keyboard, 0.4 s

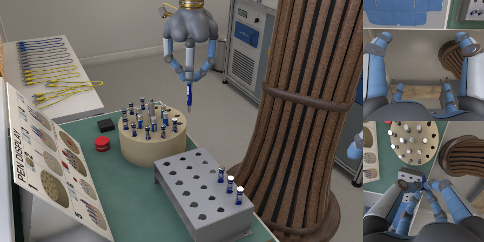R 26 378 786, 0 100 0, 100 0 -6, 9, tips 0 -14 178, 14 0 177, 0 14 178, -14 0 178. L 396 333 382, 0 100 0, -95 0 32, 195, tips 0 110 179, 110 0 179, 0 -110 179, -110 0 179. Camera 1482, 1 56 83, 100 -1 0

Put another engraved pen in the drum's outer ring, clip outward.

R> a22 f34 w51 q36 x9 L> a1
